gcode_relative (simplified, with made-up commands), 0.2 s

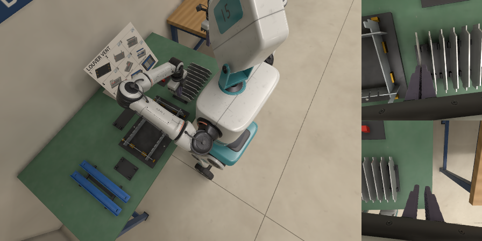R 399 -370 152, 0 0 -100, -8 -100 0, 14. L 360 -1 61, 0 0 -100, 9 -100 0, 2. Base. Camera -31 382 929, 29 -26 -92, -78 -62 -7

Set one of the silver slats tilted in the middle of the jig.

T2 G91 G1 X-0.4 Y23.0 Z35.0 A-2.0 B0.2 C0.0 S0.0
